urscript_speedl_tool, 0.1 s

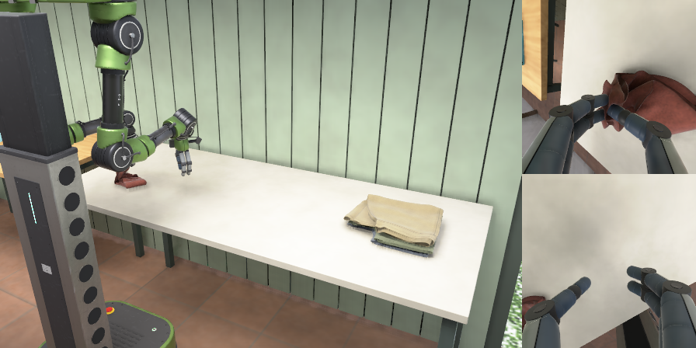R -333 720 1756, 0 100 0, 46 0 -89, 50, tips 0 -34 146, 12 33 147, -12 33 147. L -640 770 1943, -46 84 28, 79 53 -31, 0, tips 0 5 141, 12 -8 145, -12 -8 145. Base. Camera 856, -1 39 92, 100 2 0

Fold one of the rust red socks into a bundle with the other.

speedl(in_tool([0.000, 0.000, 0.000, 0.00, 0.00, 0.00]), a=5) # right
rq_move(153) # right
set_thumb([0.000, 0.000, 0.000]) # right
set_index([0.000, 0.000, 0.000]) # right
set_middle([0.000, 0.000, 0.000]) # right
speedl(in_tool([0.001, 0.030, -0.012, 0.13, 0.00, 0.06]), a=5) # left
rq_move(255) # left
set_thumb([0.000, 0.000, 0.000]) # left
set_index([0.000, 0.000, 0.000]) # left
set_middle([0.000, 0.000, 0.000]) # left
set_base([0.000, 0.000, 0.00])
